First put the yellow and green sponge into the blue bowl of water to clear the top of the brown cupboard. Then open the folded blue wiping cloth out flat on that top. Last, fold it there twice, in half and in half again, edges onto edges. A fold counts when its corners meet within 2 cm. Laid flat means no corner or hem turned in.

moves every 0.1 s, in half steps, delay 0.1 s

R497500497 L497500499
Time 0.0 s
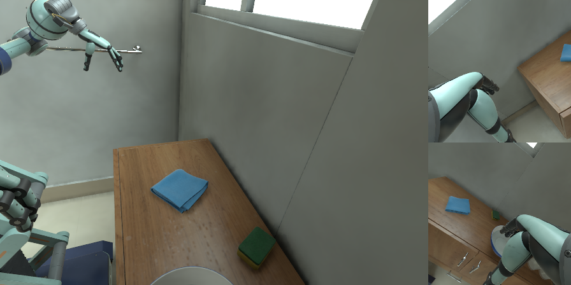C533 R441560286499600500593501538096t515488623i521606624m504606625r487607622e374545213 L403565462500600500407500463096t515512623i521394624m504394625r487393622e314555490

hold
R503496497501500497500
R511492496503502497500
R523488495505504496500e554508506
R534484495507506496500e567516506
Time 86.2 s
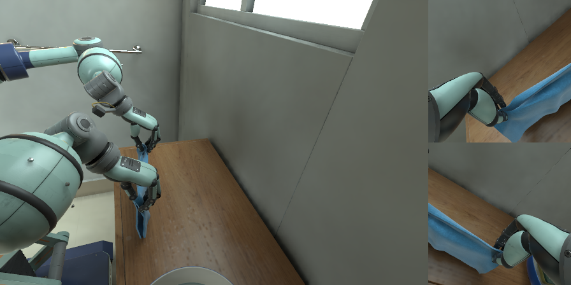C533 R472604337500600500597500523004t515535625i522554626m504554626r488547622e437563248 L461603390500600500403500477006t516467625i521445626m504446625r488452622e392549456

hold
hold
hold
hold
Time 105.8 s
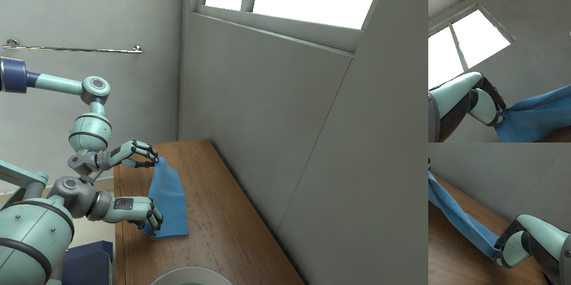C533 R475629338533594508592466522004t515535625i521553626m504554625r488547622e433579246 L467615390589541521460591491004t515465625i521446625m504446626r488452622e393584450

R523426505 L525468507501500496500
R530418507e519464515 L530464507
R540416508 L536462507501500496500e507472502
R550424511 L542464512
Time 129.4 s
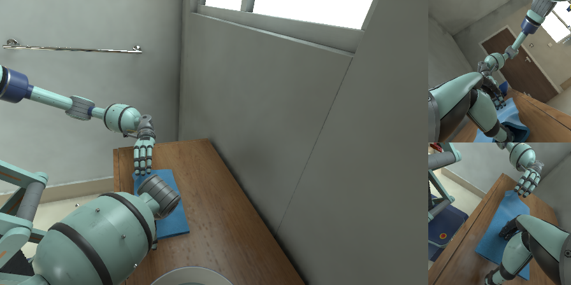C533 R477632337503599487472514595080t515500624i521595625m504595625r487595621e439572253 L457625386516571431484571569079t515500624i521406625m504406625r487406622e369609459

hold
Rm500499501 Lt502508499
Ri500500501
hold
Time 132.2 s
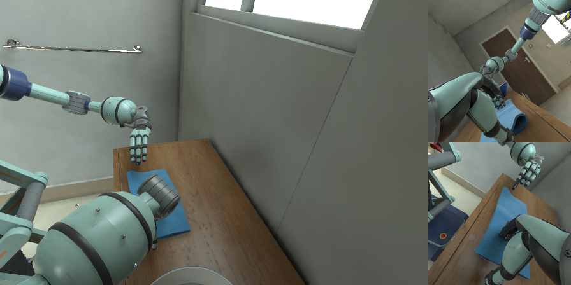C533 R477632337503599487472514595080t515500624i521594625m504594625r487595621e439572253 L453621398516572432483569570080t515501624i521406625m504406625r487406622e362607467

L533490512506500500500
L516494505
hold
hold
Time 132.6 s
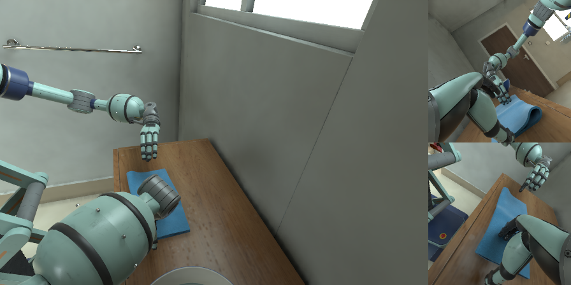C533 R477632337503599487472513595080t515500624i521594626m504594626r487595621e439572253 L459619400515574435483567572080t515501624i521406625m504406625r487406622e369604464

Ri500501499m499499499
hold
hold
hold
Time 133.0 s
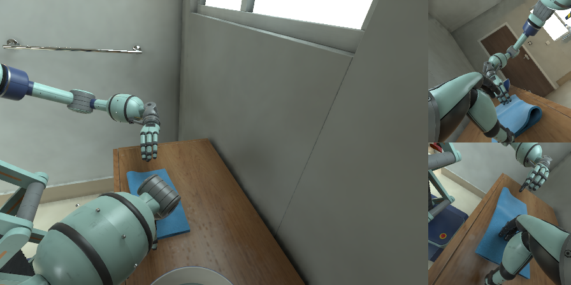C533 R477632337503599487472513595080t515500624i521594625m504594625r487595621e439572253 L459619400515574435483567572080t515501624i521406625m504406625r487406622e369604464

hold
hold
hold
R500482500m501500500 L498494486507498502500
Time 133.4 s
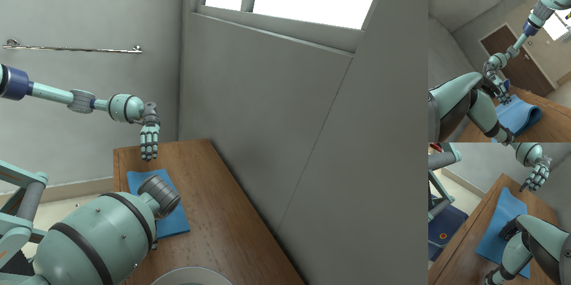C533 R477632337503599487472514595080t515500624i521595625m503594625r487595621e439572253 L459619400515574435483567572080t515501624i521406625m504406625r487406622e369604464

R503464501 L495488470516494505500e520474502
R511450513502500499500 L494480456525492507500
R521448527504498501500 L494476447530490507500
R536462545507494502500i500499500e537498570 L497480438532488509500
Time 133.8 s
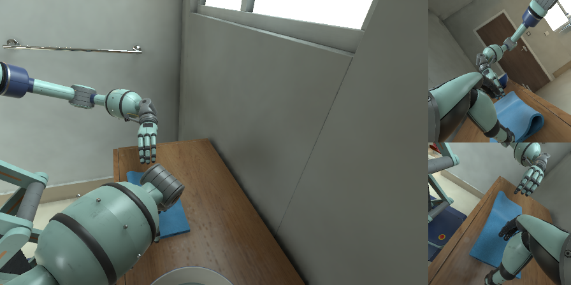C533 R479625339504599488472513595080t515500624i521595625m504594625r487595621e440570254 L458617394515583446478556580080t515501624i521406625m504406625r487406622e370599466

R544480559509492503500e540502584 L501486432532488509500
R540492571512492505500 L508496432533490510500
R526498576511492503500 L512502433533492512500
R502504579511492503500 L515510430533492512500e576446442
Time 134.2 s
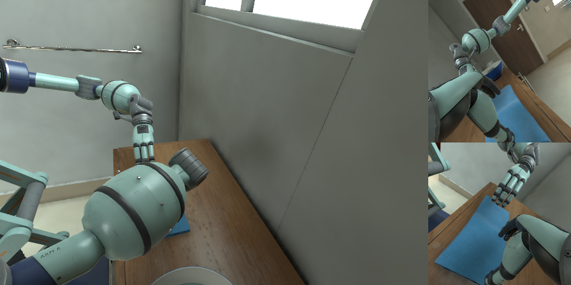C533 R488621353501600495466505594079t515500624i521594625m504594625r487595621e447570266 L460616381511594468468534588080t515501624i521406625m504406625r487406622e379587465

R483506577509494501500 L518516427533492510500
R475512565506496500500 L518518433533492510500
R476522550504498501500 L515520443529492512500
R484534528 L509530457519494507500
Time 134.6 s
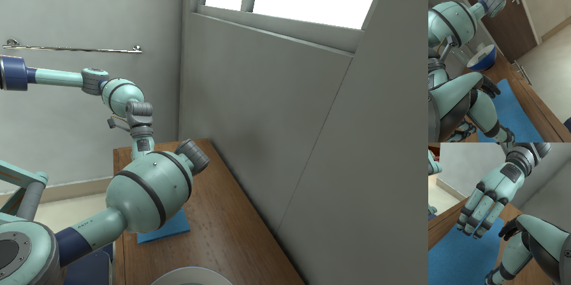C533 R485623368499600500462499593079t515500624i521594625m504594625r487595621e450573278 L463620367503600492461509592080t515501624i521406625m504406625r487406622e393576453

R492540513502500499500 L505540471509498503500
R494534502 L500542487
R496526499e500514521 L496536495
R497518499e504508526 L496530499
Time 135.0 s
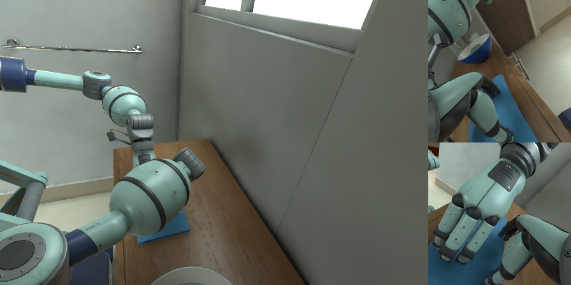C533 R484631371499600502462498593079t515500624i521594625m504594625r487595621e450577281 L465628363500600498459502591080t515501624i521406625m504406625r487406622e398576444

R497514499 L496522499
L497510499
Le503504491
R497500499
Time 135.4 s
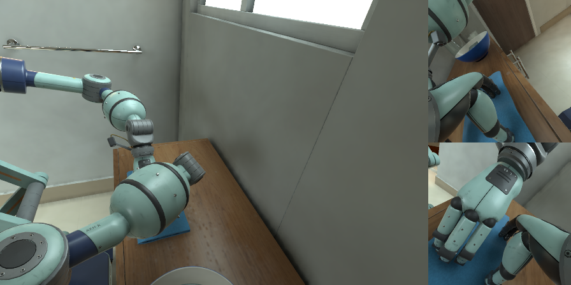C533 R484634371499600502462498593080t515499624i521594625m504594625r487595621e450578281 L465632362500600498459502591080t515501624i521406625m504406625r487406622e398579444

Rt501500500
hold
hold
hold
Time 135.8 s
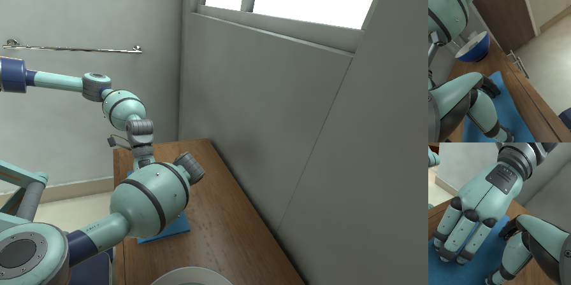C533 R484634371499600502462498593080t515499624i521594625m504594625r487595621e450578281 L465632362501600498459502591080t515501624i521406625m504406625r487406622e398578444

hold
hold
Ri500501500
hold
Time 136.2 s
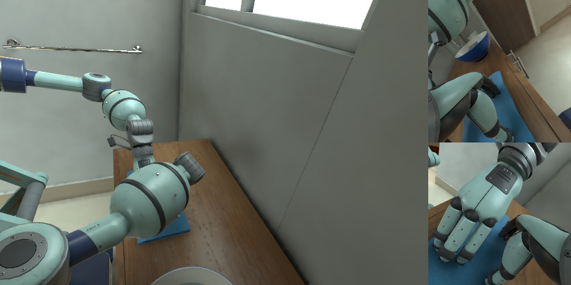C533 R484634371499600501462498593080t515499624i521594625m504594625r487595621e450578281 L465632362501600498459502591080t515501624i521406625m504406625r487406622e398578444

hold
Li501500500
hold
Ri499500500
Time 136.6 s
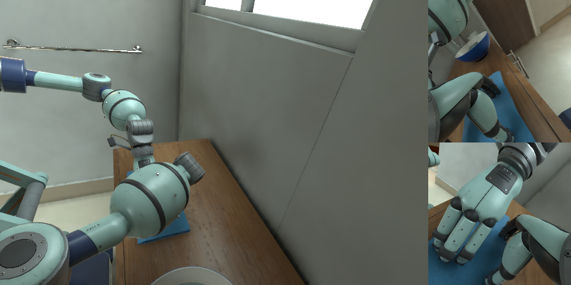C533 R484634371499600501462498593080t515499624i521595625m504594625r487595621e450578281 L465632362501600498459502591080t515501624i521406625m504406625r487406622e398578444

Li500499500
Ri499500501 Lt500499501
hold
hold
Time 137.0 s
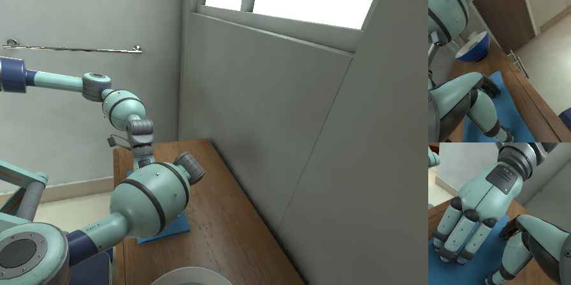C533 R484634371499600501462498593080t515499624i520595626m504594625r487595621e450578281 L465632362501600498459502591080t515501625i521405625m504406625r487406622e398578444

Lt500499500
R497502499t501504500i501500499m500496500r500496500 Li500504500m500504500r500502500
Rt500508500i501496499m500493500r500492500 Lt500495499i500507500m500507500r500506500
R497502499t500511500i501493499m500490500r500489500 Lt500492500i500510500m500510500r500509500
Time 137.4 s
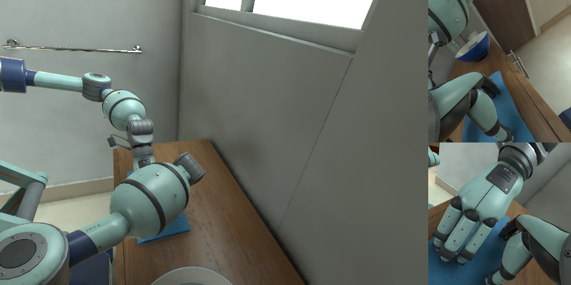C533 R484634371499600502462498593078t515501624i521594626m504592625r487593621e450578281 L465632362501600498459502591078t515501625i521407625m504407625r487407622e398578444

Rt500512500i500490500m500489500r500489500 Lt500489500i500511500m500512500r500510500
Rt500513500i500489500m500488500r500489500 Lt500488500i500512500m500512500r500511500
Rt500512500i500489500m500488500r500489500 Lt500489500i500512500m500512500r500511500
Rt500511500i500489500m500488500r500489500 Lt500489500i500511500m500512500r500511500
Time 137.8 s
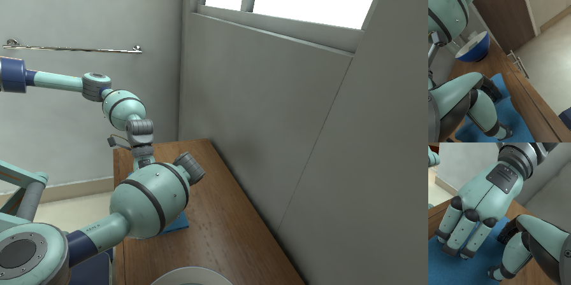C533 R484634371499600502462498593053t515513624i521583625m504579625r487579621e450578281 L465632362501600498459502591055t515491624i521421625m504420625r487420622e398578444

Rt500510500i500489500m499489500r500489500 Lt500489500i500511500m500511500r500511499
Rt500509500i500488500m499489500r500489500 Lt500489500i500511500m500511500r500511499
Rt500510500i500488500m500490500r500490500 Lt500489500i500512500m500511500r500511500
Rt501511500i500488500m500495500r500495500 Lt501489500i500505500m500505500r500505500
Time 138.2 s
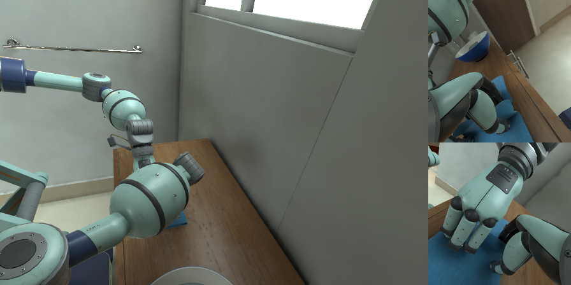C533 R484634371499600502462498593029t514523624i521569626m504565625r487565621e450578281 L465632362501600498459502591031t514480625i521434626m504434625r487434621e398578444

Rt501510500i500494500m500496500r500497500 Lt501488500i500505500m500505500r500505500
Rt500505500i500494500 Lt501494499i500504499m500502500r500505500
Ri500496499m500499500r500498500 L496504499t502483495i499513496m500507498r500508500
Rt501516495i499488497m500495498r500495500 Lt503470489i499521493m500512496r500508500
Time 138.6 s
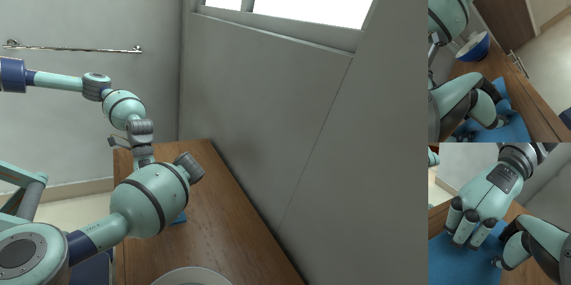C533 R484634371499600502462498593017t515530625i521563626m504560626r487560621e450578281 L465632362501600498459502591019t515473625i521439626m504438626r487440622e398578444

Rt503527490i499483494m501491497r500493500 Lt504469488i499520493
Rt502523492i499485495m501493497 Lt504474489i499517493r501504499
Rt501517494i500489496m500495498 Lt503476491i498514494m501508497r501505499
Rt501512496i500491497m500497499 Lt502481494i497512496m501507498
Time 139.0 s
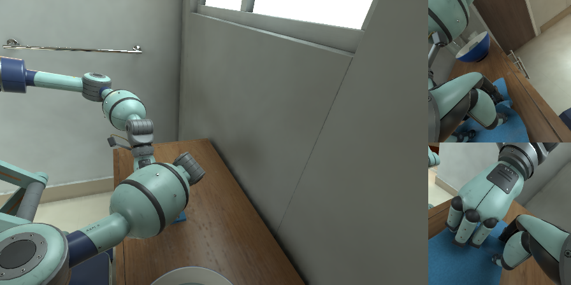C533 R484634371499600502462498593010t516534624i521559626m505558625r487553621e450578281 L465632362501600498459502591009t515468624i523445625m504443625r487445623e398578444

Rt500510497i500493498 Lt501486496i498509497m500506498r500505499
Rt500508498i499494499m500498500 Lt501489497i498508498m500505499r500505499
Rt500506499i499495499 Lt501490498i499507498r500505499
Rt500505499m500498500 Lt501492498i499506498m501504499
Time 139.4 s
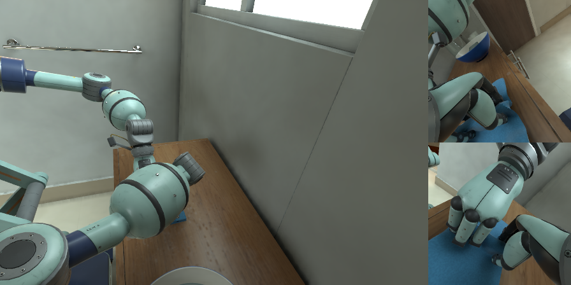C533 R484634371499600502462498593011t516533624i521560626m504558625r487553621e450578281 L465632362501600498459502591011t514470624i521445626m504444625r487447623e398578444

Rr500499500 Lt502492499i500505499
Rt500505499i500495499 Lt502493499i500504499m500503499r501504499
Rt499504499i500496499 Lt501494499
hold
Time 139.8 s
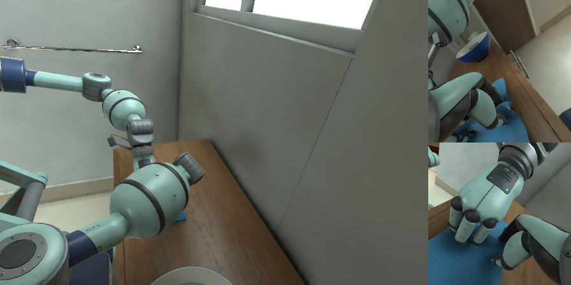C533 R484634371499600502462498593012t516532625i521560626m504558626r487552622e450578281 L465632362501600498459502591012t514472625i521446626m504445625r487449623e398578444

Rr500499500
Li500503499m500502500
Rt499503500 Lt501494499
hold
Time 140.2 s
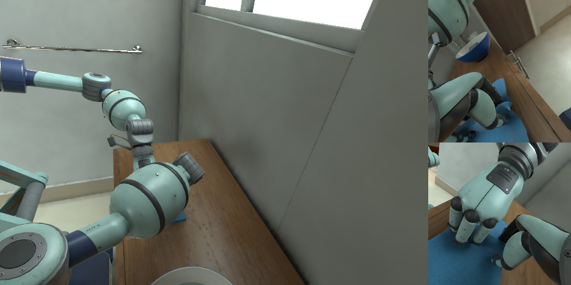C533 R484634371499600502462498593012t516532625i521560626m504558626r487552622e450578281 L465632362501600498459502591012t514473625i521446626m504445626r487449623e398578444

Rt499503499
Rt499504499
Rr500499500
hold
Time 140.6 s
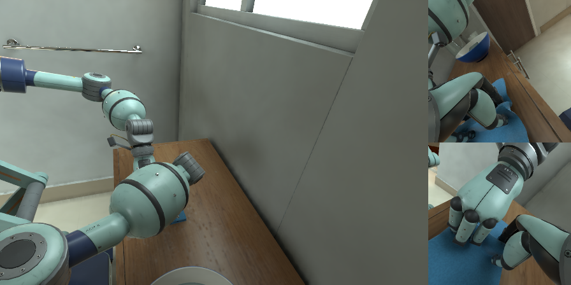C533 R484634371499600502462498593012t516532625i521560626m504558626r487552622e450578281 L465632362501600498459502591012t514473625i521446626m504445626r487449623e398578444

hold
hold
hold
hold
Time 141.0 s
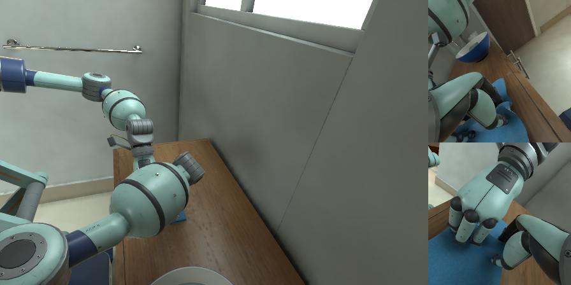C533 R484634371499600502462498593012t516532625i521560626m504558626r487551622e450578281 L465632362501600498459502591012t514473625i521446626m504445626r487450623e398578444

L493502504487500494500t501495499i500502499m500500499r500501499
L492500507473500488500t501499499i500494500m500494500r500492500
L492498507469500487500t501504499i500485500m500487500r500484500
L493498504474500490500t502507500i500483500m500484500r500477500
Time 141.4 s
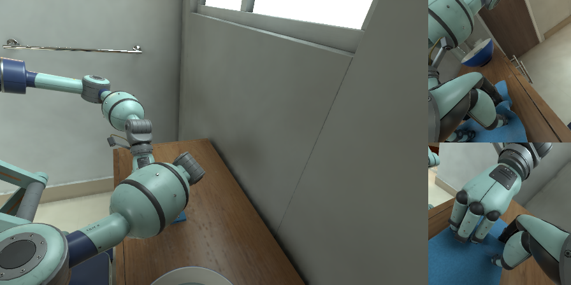C533 R484634371499600502462498593012t516532625i521560626m504558626r487551622e450578281 L465631363507599486460516590016t513473625i521442626m504441626r487445623e395581448

L494498502484500495500t502508500i500486499r501483499
Lt502508500i500494499r501492498
L497502499503498501500t502507500
L497502499509498503500t502506500
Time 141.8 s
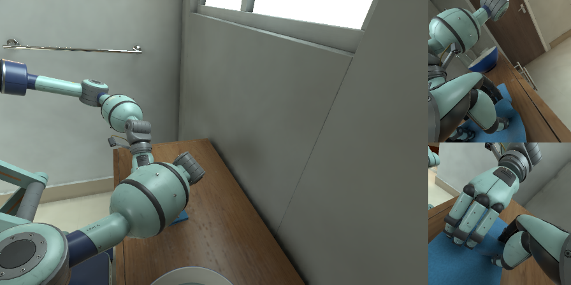C533 R484634371499600502462498593012t516532625i521560626m504558626r487551622e450578281 L465631363510597477461526588036t514478624i521426625m503427626r488426622e391587452

L499504496517500507500t502506501
L500506494525500511500
L500506494527500512500
L499508496524500509500
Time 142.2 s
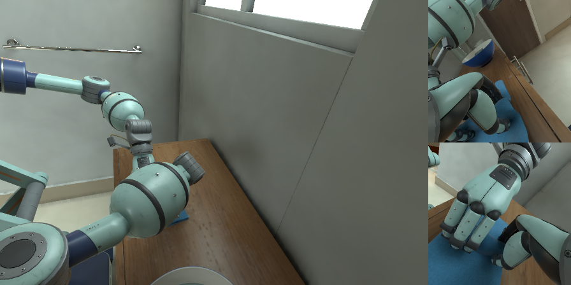C533 R484634371499600502462498593012t515532625i521560626m504558626r487551622e450578281 L465631362504599490459511591039t515481624i521426625m503427626r488426621e395582448

L499504498513500506500
Lm501499500
Lt501502501
Lt500501500m500501499r500501500
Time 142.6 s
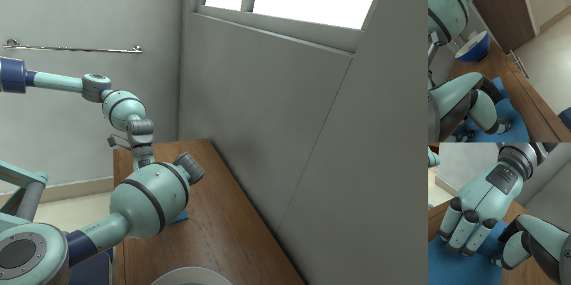C533 R484634371499600502462498593012t515532625i521560626m504558626r487551622e450578281 L465632362500600498459502591040t516482624i521426625m504427625r488426621e398579444

Lt500494499i500502500m500502499r500504500
Lt500489498i500505499m500504499r500506500
Lt500489498
hold
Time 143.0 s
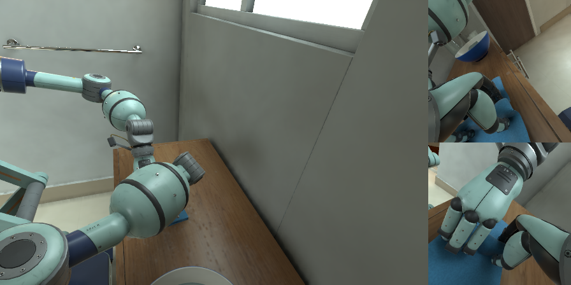C533 R484634371499600502462498593012t515532625i521560626m504558626r487551622e450578281 L465632362500600498459502591031t515476623i521429625m504429624r488430621e398579444

Lt500498500i500502500r500503500
Lt500501501i500500501m500501501
Lt500502501
Lt500502501m500501501r500502500
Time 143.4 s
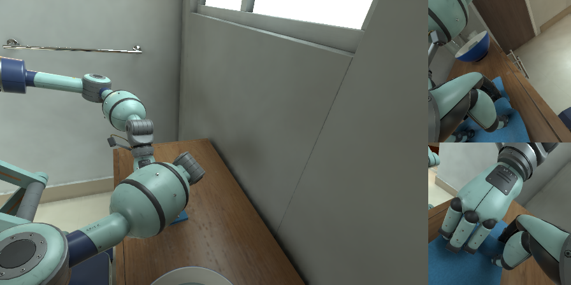C533 R484634371499600502462498593012t515532625i521560626m504558626r487551622e450578281 L465632362500600498459502591027t515473623i521431625m504431625r488433621e398579444

Li500501500m500502500r500503500
hold
hold
Lr500502500
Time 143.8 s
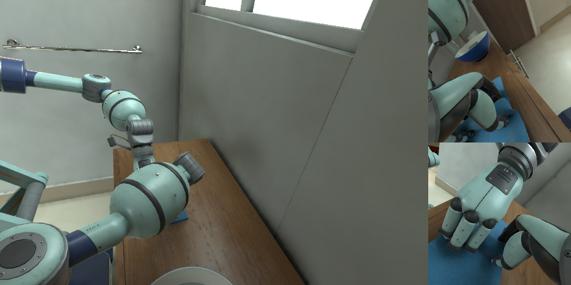C533 R484634371499600502462498593012t515532625i521560626m504558626r487551622e450578281 L465632362500600498459502591027t515474624i521431625m504432625r488435622e398579444

hold
Lt500502500
hold
hold
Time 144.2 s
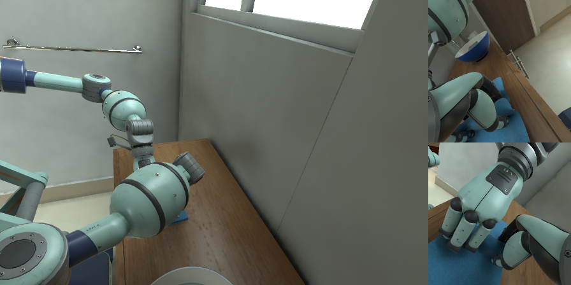C533 R484634371499600502462498593012t515532625i521560626m504558626r487551622e450578281 L465632362500600498459502591027t515474624i521431625m504432625r488436622e398579444

hold
hold
hold
hold
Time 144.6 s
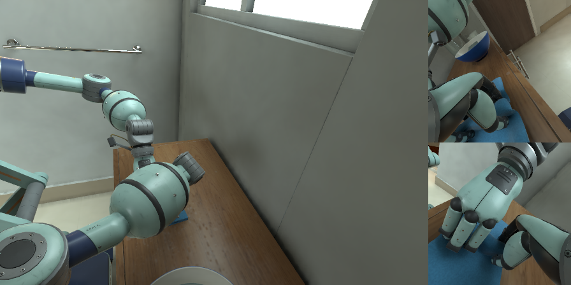C533 R484634371499600502462498593012t515532625i521560626m504558626r487551622e450578281 L465632362500600498459502591027t515475624i521431625m504433625r488436622e398579444

L496502501
hold
hold
hold
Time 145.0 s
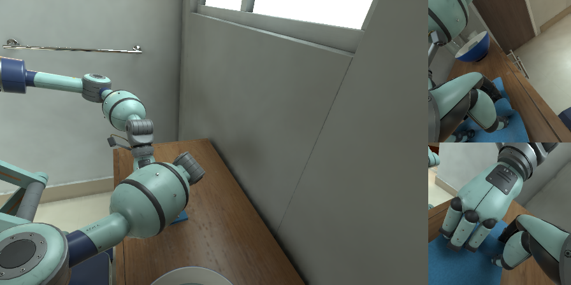C533 R484634371499600502462498593012t515532625i521560626m504558626r487551622e450578281 L465632362500600498459502591027t515475624i521431625m504433625r488436622e398579444

hold
hold
hold
hold
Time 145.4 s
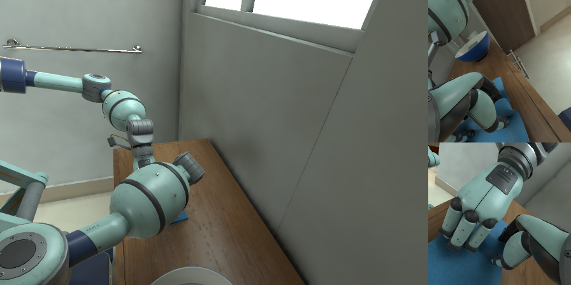C533 R484634371499600502462498593012t515532625i521560626m504558626r487551622e450578281 L465632362500600498459502591027t515475624i521431625m504433625r488436622e398579444

hold
hold
hold
Lt501496500i500503500m500502500
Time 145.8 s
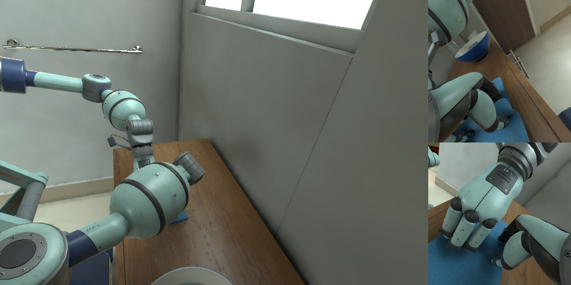C533 R484634371499600502462498593012t515532625i521560626m504558626r487551622e450578281 L465632362500600498459502591027t515475624i521431625m504433625r488436622e398579444

Lt502483496i499510498m500505499
Lt503471490i499517495m500509497
Lt504466485i499520493m500511496r500502500
Lt504471486i500519493m500511496r500504500
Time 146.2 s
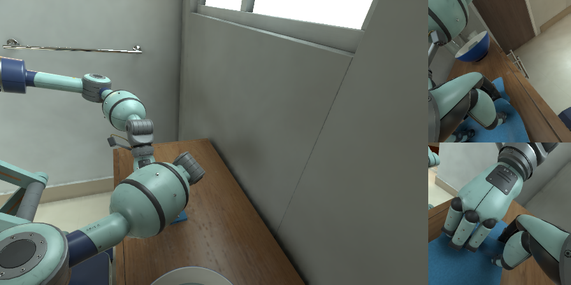C533 R484634371499600502462498593012t515532625i521560626m504558626r487551622e450578281 L465632363500600498459502591012t514464622i521437624m504437624r488436622e398579444

Lt505473487m501510497
Lt505472486m501510497r500504500
Li498519493m501511497r500504499
Lr500504499
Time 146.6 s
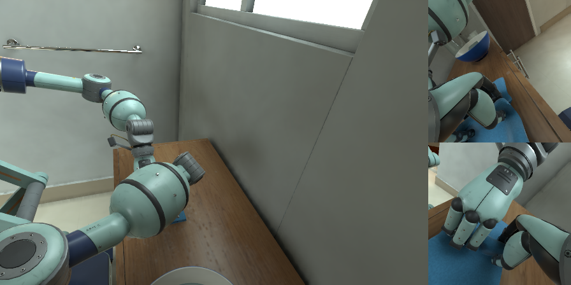C533 R484634371499600502462498593012t515532625i521560626m504558626r487551622e450578281 L465632363500600498459502591009t514462622i522439624m504438624r488439622e398579444

Lt505472487r500504499
Lt505473488i500518494r500505499
Lt505475489i500517494
Lt504477491i500516495m500509497
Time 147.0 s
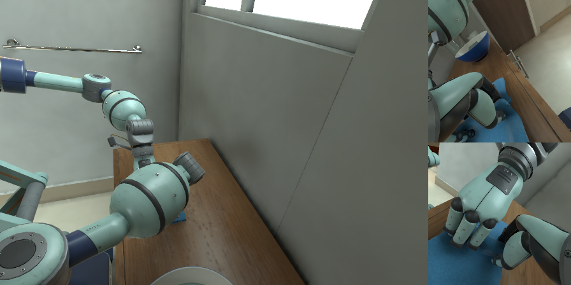C533 R484634371499600502462498593012t515532625i521560626m504558626r487551622e450578281 L465632363500600498459502591009t514463622i521439625m505439625r487440622e398579444

Lt504479492i499514495r500504499
Lt503482494i500512496m500508498
Lt503484495r500505499
Lt503486496i500510497m500507498
